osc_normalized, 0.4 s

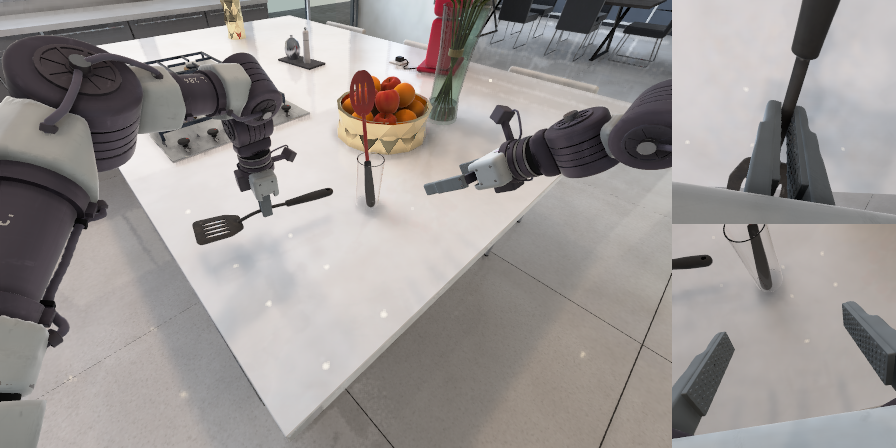R 649 -191 179, 56 49 -67, 66 -75 0, 104. L 638 200 66, 2 2 -100, -85 -53 -3, 8. Head 4 44. Camera 139 4 533, 71 5 -70, 7 -100 0

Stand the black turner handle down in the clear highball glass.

[0.000, 0.000, 0.000, 0.000, 0.000, 0.000, -0.99, 0.021, -0.055, 0.325, 0.144, -0.190, -0.254, 1.00, 0.000, 0.000]
